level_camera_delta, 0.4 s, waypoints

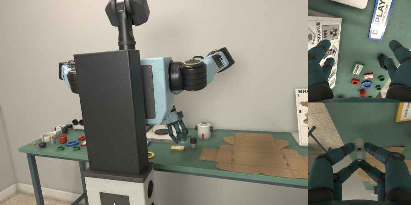R 100 384 968, 29 92 -28, 48 11 87, 11, tips 19 -14 130, 19 13 131, -19 6 130, -19 -6 130. L -174 303 1256, 0 100 0, -12 0 -99, 99, tips 19 58 131, 19 -57 131, -19 -57 131, -19 57 131. Base. Camera 1262, -1 20 98, 100 7 0

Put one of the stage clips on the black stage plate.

R497497542494451525489t500509496i500484493m500486493r500514493 L500500500500500500501t500500500i500500500m500501501r500500500 B500500500
